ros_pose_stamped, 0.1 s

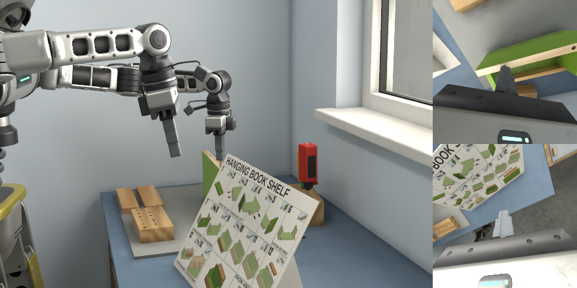R 480 -330 351, 18 0 -98, 0 -100 0, 0. L 573 217 203, 1 0 -100, 30 95 1, 0. Base. Camera 550 -1457 613, 1 98 -22, 100 -1 -3
right_pose: {position: {x: 0.4803, y: -0.3299, z: 0.3510}, orientation: {x: 0.996, y: -0.001, z: 0.088, w: 0.002}}
right_gripper: {position: 0.0000}
left_pose: {position: {x: 0.5730, y: 0.2167, z: 0.2027}, orientation: {x: 0.152, y: 0.988, z: 0.002, w: 0.004}}
left_gripper: {position: 0.0000}
base: {forward: 0.0000, left: 0.0000, turn_left: 0.000}

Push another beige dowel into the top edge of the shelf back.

right_pose: {position: {x: 0.4816, y: -0.3299, z: 0.3503}, orientation: {x: 0.996, y: -0.001, z: 0.088, w: 0.002}}
left_pose: {position: {x: 0.5706, y: 0.2177, z: 0.1819}, orientation: {x: 0.152, y: 0.988, z: 0.002, w: 0.001}}
